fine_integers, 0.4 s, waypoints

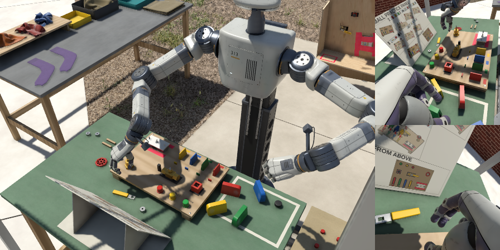R 661 -264 939, -1 0 -100, 87 -50 -1, 31, tips 15 24 124, 23 71 125, 6 71 125, -10 40 66, -21 39 59. L 470 301 1100, -38 -32 -87, -65 76 0, 14, tips 15 -26 125, 15 -67 126, 7 -43 74, -10 -40 66, -21 -39 59. Base. Camera 1294 532 2013, -61 -44 -65, -57 82 -3
66108,-26397,93917,-27176,-15718,115,3113,1483,2449,12386,2341,7056,12540,647,7067,12523,-988,4028,6556,-2131,3914,5914,46956,30106,110009,9111,-24829,2435,1364,1518,-2647,12477,1524,-6688,12554,653,-4334,7394,-1030,-3997,6588,-2119,-3914,5938,0,0,0

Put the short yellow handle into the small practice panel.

70249,-24030,91521,-22107,-22282,57,3472,1469,2156,12425,2335,7149,12565,644,7171,12553,-995,4019,6600,-2101,3928,5963,46971,30114,109997,9110,-24825,2435,1355,1504,-2630,12467,1510,-6678,12553,570,-4349,7354,-1037,-3993,6592,-2155,-3911,5945,2,4,2
